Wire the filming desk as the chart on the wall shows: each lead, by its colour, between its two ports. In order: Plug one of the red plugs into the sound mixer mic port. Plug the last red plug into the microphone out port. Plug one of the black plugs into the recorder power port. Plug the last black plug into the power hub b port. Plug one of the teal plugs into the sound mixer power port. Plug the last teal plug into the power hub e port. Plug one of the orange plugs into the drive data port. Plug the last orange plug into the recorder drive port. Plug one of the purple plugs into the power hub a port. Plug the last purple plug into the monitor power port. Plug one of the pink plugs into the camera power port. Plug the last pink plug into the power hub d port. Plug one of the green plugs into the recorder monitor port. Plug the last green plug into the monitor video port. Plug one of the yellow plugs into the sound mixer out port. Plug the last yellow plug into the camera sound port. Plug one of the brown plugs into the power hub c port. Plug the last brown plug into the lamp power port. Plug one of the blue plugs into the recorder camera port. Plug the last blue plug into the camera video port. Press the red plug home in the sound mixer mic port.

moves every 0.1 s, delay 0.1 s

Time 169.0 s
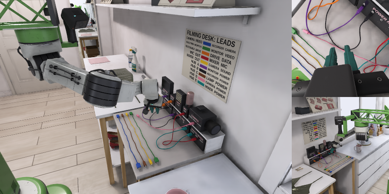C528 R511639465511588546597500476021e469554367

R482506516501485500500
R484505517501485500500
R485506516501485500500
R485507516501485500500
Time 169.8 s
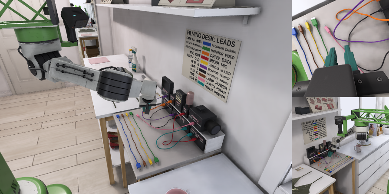C528 R498646479490587548598500520021e477557378

R486512516501485500500
R486513517500485500500
R486515518500486500500
R487520518500486500500
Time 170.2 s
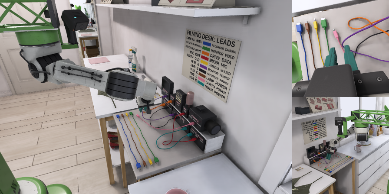C528 R493652487480587545591500541021e481562387

R488523517500487500500
R489524516500489500500e507517524
R492519512500492500500
R495512507500495500500
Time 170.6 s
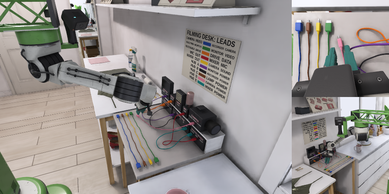C528 R488662493472587542583500556021e484569396

R498505503
R499501501
hold
hold
R499502501
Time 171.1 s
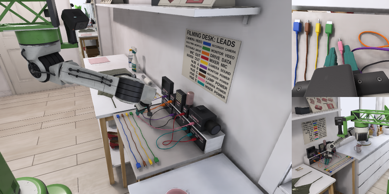C528 R487663494471587541582500557021e485570397

R498504502500500500503
R497507503500500500503
R496509504500500500503
R496510504500500500503
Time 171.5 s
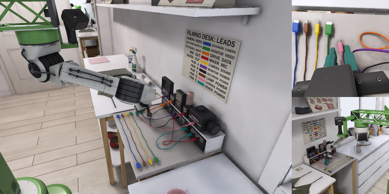C528 R487665495471587541582500557021e485573399

R497510503500500500503
R498507501500500500503
R499504500500500500503
R500502500500500500496
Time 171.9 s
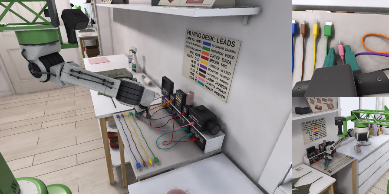C528 R485669496471587541582500557024e485575400

hold
hold
R500499500500500500505
R500499500500500500515
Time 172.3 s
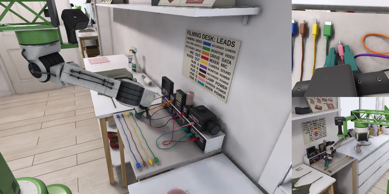C528 R485669496471587541582500557019e484575400

hold
hold
R500500500500500500481
hold
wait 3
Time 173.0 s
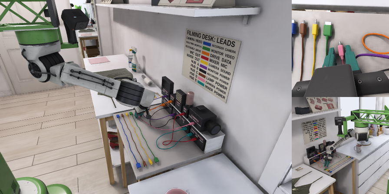C528 R486669496471587541582500557025e485575400

hold
hold
hold
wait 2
R499494499500501500500
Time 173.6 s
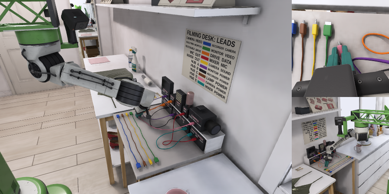C528 R486669496471587541582500557011e485575400

R499487497500502500500e501488495
R499482496500504500500
R501479495500506500500
R503480494500509499500
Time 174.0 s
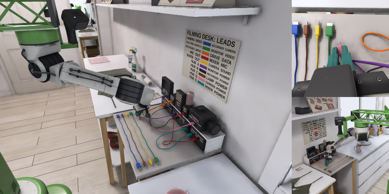C528 R485664495473587542584500554011e484570396

R506482493501511499500
R507485491501513499500
R509486490501514499500
R510488489501515498500
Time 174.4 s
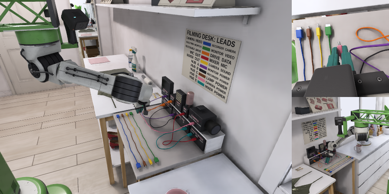C528 R488657492482587547592498538011e482566388

R511489488501516497500e489501477
R511491487501517497500
R511492487501516497500
R511494488501516497500
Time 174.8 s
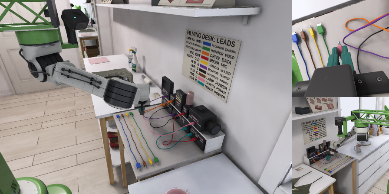C528 R493652486497587550599494515011e476569378

R511495489500515497500
R511496489500515497500
R511496489500515497500
R511497490500515497500
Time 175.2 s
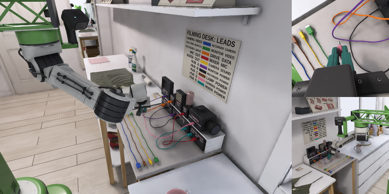C528 R497650481512586549599490492011e470577371

R511498490499514497500
R511498490499514497500
R512497489499515497500
R513497490499515497500
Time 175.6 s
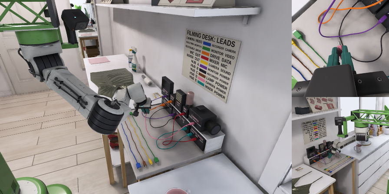C528 R502649477526586544595486471011e465584369

R513497490499514497500e495510500
R513498490499514497500
R513498490498514497500
R514498491498515497500
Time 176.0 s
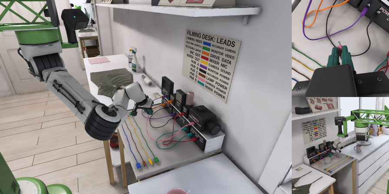C528 R508648472538585536586482452011e463589369

R515498491498515497500
R515499490498514497500
R516499490497514497500
R517501491496515496500
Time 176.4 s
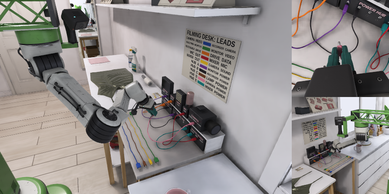C528 R514647468548584524573476436011e464593372

R518502492496516496500e508506515
R520503492496516496500
R522503492495515496500
R523505493495514496500
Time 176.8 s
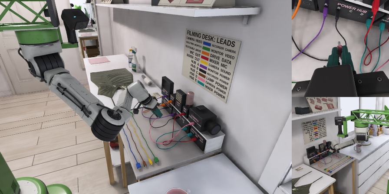C528 R523649464556582507555469422011e467596379

R523505494495513497500
R524507494496511498500
R525509494497509498500e509500516
R527514495498507499500
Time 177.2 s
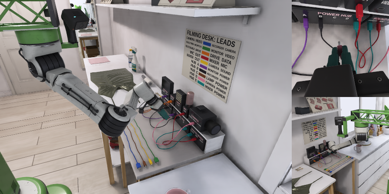C528 R533652461559580491539462416011e471597387

R528517496499505499500
R526518497499503499500
R522516498
R515512499500500500500
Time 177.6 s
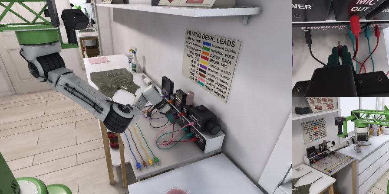C528 R545659459559579485532459415011e473599393

R509507499
R504503499
hold
hold
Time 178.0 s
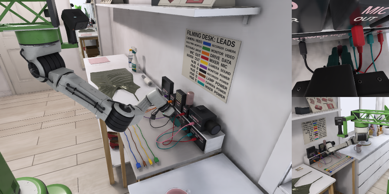C528 R548662459559579485532459415011e473600394

R500499500
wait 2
R501500501
R502499502
R503499502
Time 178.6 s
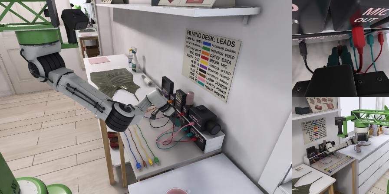C528 R549662459559579485532459415011e474600395

R504499501
R504499502e503496503
R503499502
R503499501
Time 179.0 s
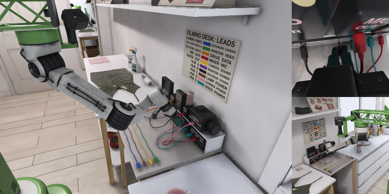C528 R550661460559579484532459415011e475598396

R503499501
R504500502
R505500502
R505500502
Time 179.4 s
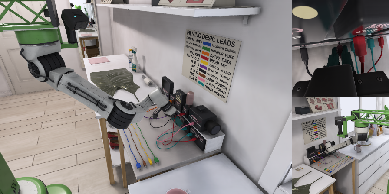C528 R551661460559580484532459415011e475598397

R506500502
R506500502
R506500502
hold
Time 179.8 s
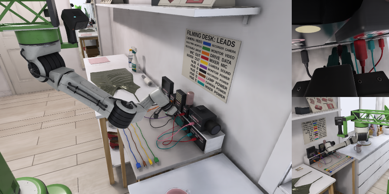C528 R552661461558580484532459415011e475598398

R505500501
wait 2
R503500501
R501500500
R500500500
